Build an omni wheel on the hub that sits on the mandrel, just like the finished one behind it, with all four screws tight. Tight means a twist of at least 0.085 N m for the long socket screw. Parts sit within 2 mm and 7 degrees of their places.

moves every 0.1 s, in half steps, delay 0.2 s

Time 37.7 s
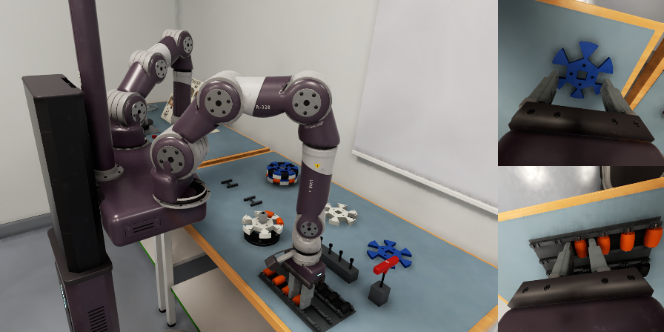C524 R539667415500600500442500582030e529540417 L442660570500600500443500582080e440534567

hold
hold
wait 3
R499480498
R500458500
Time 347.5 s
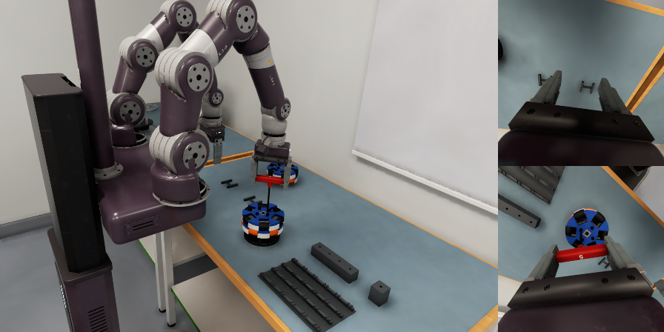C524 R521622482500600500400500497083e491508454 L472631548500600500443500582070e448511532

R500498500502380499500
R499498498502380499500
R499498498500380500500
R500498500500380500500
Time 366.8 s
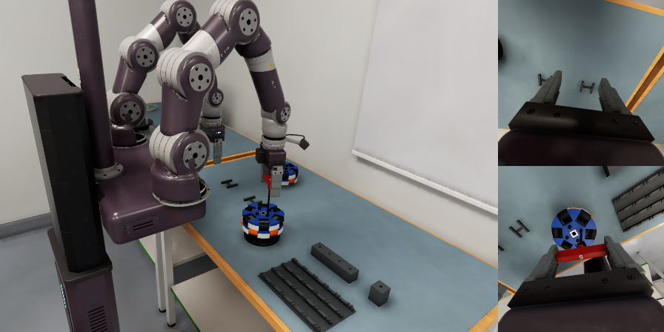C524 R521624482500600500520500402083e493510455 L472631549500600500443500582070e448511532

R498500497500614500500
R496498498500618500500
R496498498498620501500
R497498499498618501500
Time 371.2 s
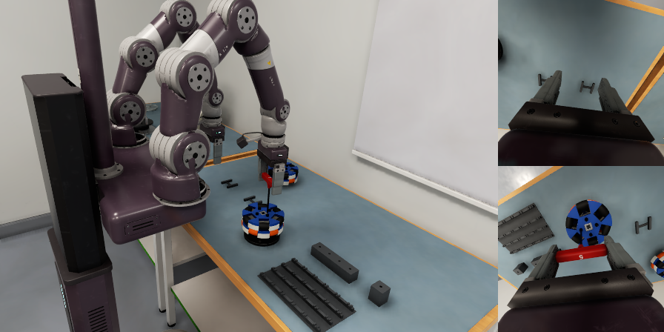C524 R521622482500600500443500582083e491508454 L472631548500600500443500582070e448511532

R501498497500386500500
R501498497500384500500
R499498498500384500500
R499500498500384500500
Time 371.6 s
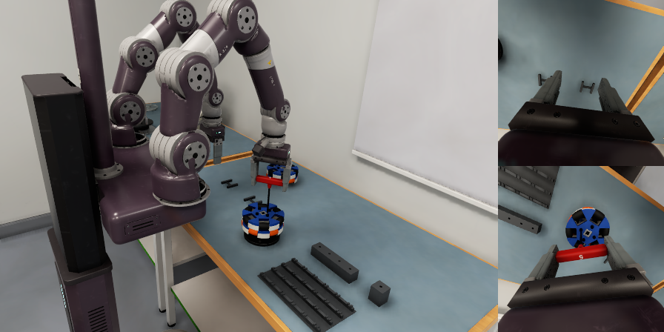C524 R521622482500600500401500510083e491508454 L472631548500600500443500582070e448511532

R499502498500384500500
R500504500500390500500
R500506500
R499506498502492499500
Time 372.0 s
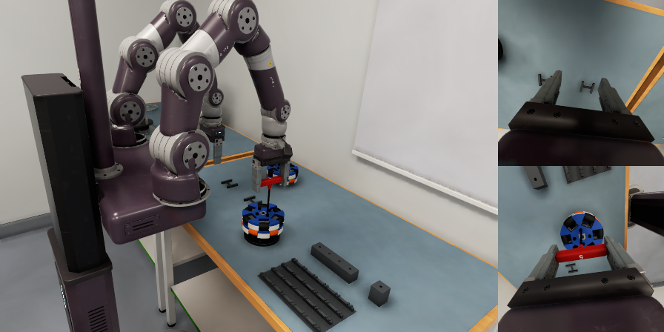C524 R521623482500600500427500432083e492509455 L472631548500600500443500582070e448511532

R499504498502512499500
R499504498500518500500
R499502498500552500500
R497500499500588500500
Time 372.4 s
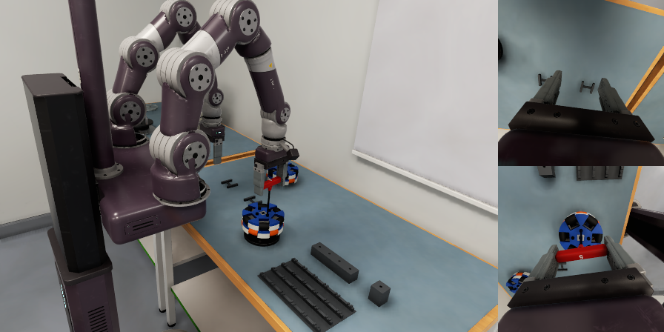C524 R521625482500600500426500433083e493510455 L472631548500600500443500582070e448511532

R497498499500606500500
R497498499500610500500
R497498499500610500500
R497498499500610500500
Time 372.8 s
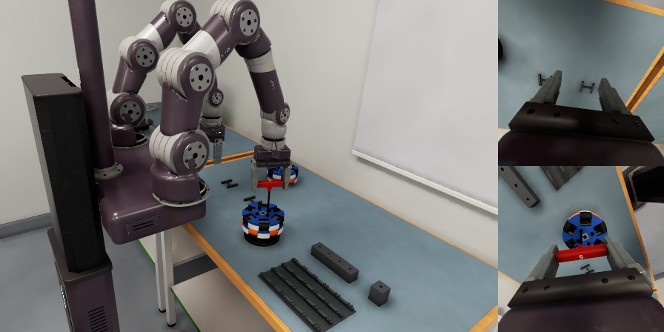C524 R521625482500600500400500499083e493510455 L472631548500600500443500582070e448511532

R497498499501610502500
R497498499501608502500
R497498499500610500500
R497498499500610500500
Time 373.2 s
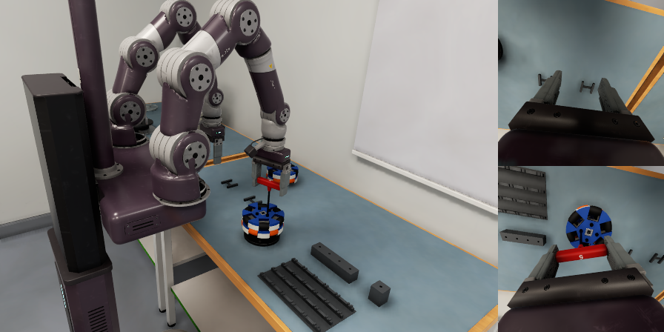C524 R521625482500600500431500572083e493510455 L472631548500600500443500582070e448511532

R497498499500610500500
R498498501500610500500
R498500501500610500500
R500500500500610500500
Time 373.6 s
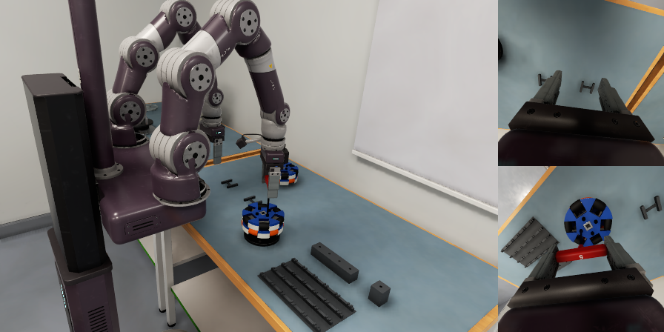C524 R521625482500600500506500600083e493510455 L472631548500600500443500582070e448511532

R499500498500610500500
R499500498500612500500
R499500498500614500500
R499502498500610500500
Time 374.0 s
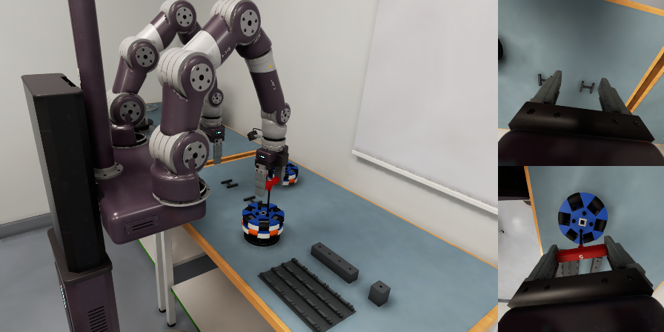C524 R521625483500600500577500563083e493510455 L472631549500600500443500582070e448511532

R499502498500570500500
R497502499500526500500
hold
hold
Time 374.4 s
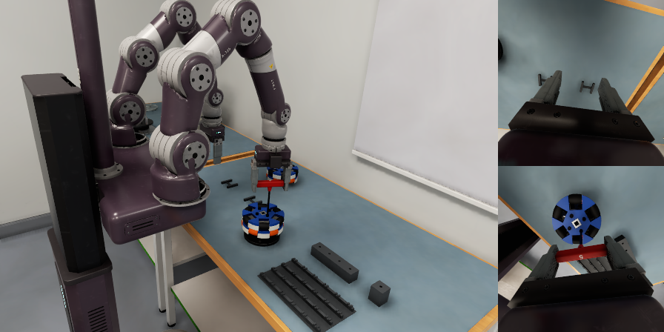C524 R521625483500600500599500515083e493510456 L472631548500600500443500582070e448511532

R499496498500492500500
R499490498500486500500
R497484499500484500500
R497486499500476500500
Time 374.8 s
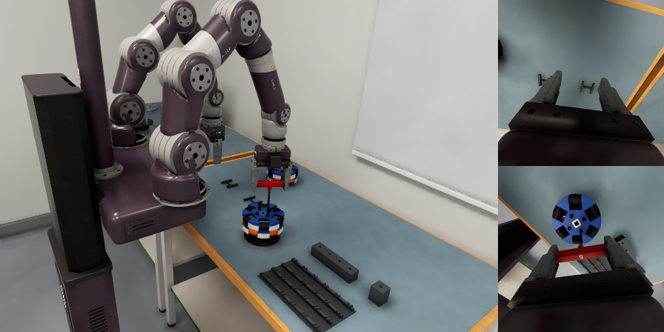C524 R521624483499600500598501520083e493510455 L472631549500600500443500582070e448511532

R496492498500442500500
R499496498502406499500
R499498498502390499500
R498498497500386500500
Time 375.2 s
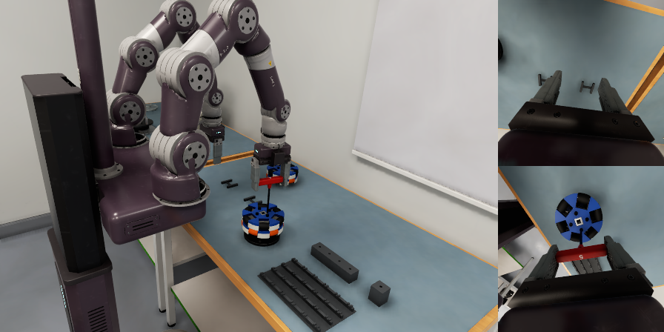C524 R521623483500600500581500558083e492509454 L472631548500600500443500582070e448511532

R496498498500386500500
R496498498500386500500
R498498497500386500500
R499498498500386500500
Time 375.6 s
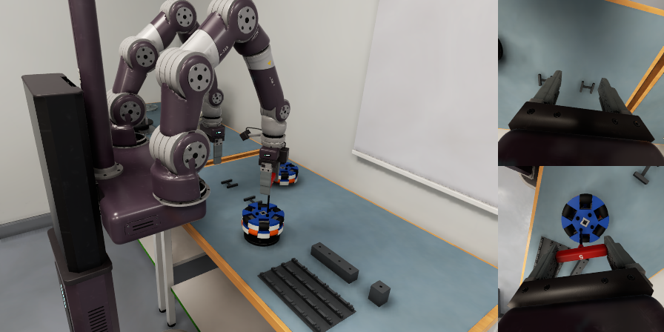C524 R521622482500600500500500600083e491508454 L472631548500600500443500582070e448511532

R499500498500386500500
R499500498500384500500
R499498498500384500500
R499498498500386500500
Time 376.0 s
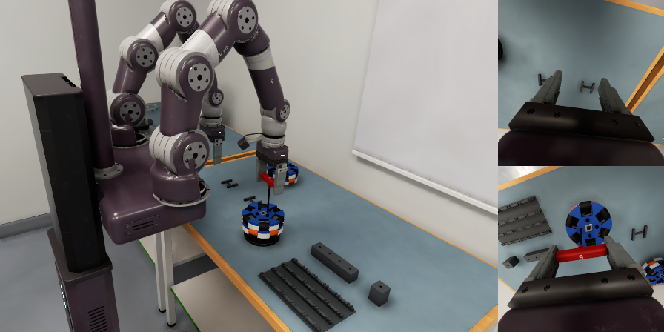C524 R521623482500600500432500573083e492509454 L472631548500600500443500582070e448511532

R501498497500386500500
R501498497500384500500
R499498498500384500500
R499498498500386500500
